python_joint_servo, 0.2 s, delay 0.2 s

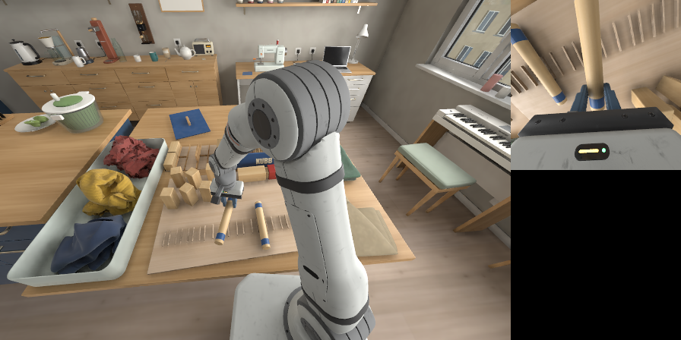R joints -38 23 121 1 36 -136, 404 274 935, -1 1 -100, 10 99 1, 29. Torso joints 509. Base. Head 3 46. Camera 4 154 1542, 70 3 -72, 5 -100 0
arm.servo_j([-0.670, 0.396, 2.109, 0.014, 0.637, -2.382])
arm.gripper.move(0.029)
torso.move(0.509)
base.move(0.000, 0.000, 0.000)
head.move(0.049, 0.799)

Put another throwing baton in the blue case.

arm.servo_j([-0.597, 0.368, 1.960, 0.048, 0.825, -1.939])
arm.gripper.move(0.000)
head.move(0.048, 0.799)
